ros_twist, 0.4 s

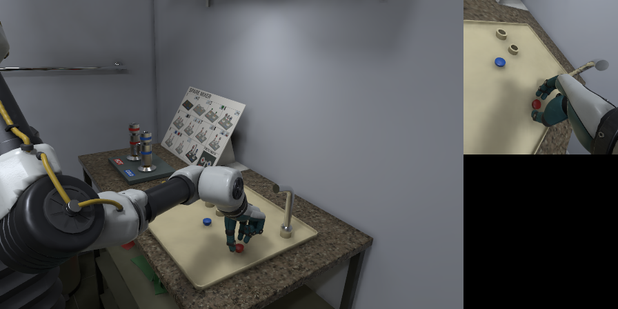R 393 -449 34, 0 0 -100, 100 -5 0, 33, tips 15 23 125, 24 71 126, 6 71 125, -10 40 66, -22 39 59. Base. Camera -197 -756 512, 81 47 -36, 51 -86 5

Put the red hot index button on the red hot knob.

twist: {linear: {x: 0.002, y: -0.002, z: -0.024}, angular: {x: 0.00, y: 0.00, z: 0.00}}
gripper: {position: 0.032}
thumb: {thumb_x: 0.000, thumb_y: 0.000, thumb_z: 0.000}
index: {index_x: 0.000, index_y: 0.000, index_z: 0.000}
middle: {middle_x: 0.000, middle_y: 0.000, middle_z: 0.000}
ring: {ring_x: 0.000, ring_y: 0.000, ring_z: 0.000}
little: {little_x: 0.000, little_y: 0.000, little_z: 0.000}
cmd_vel: {linear: {x: 0.000, y: 0.000}, angular: {z: 0.000}}
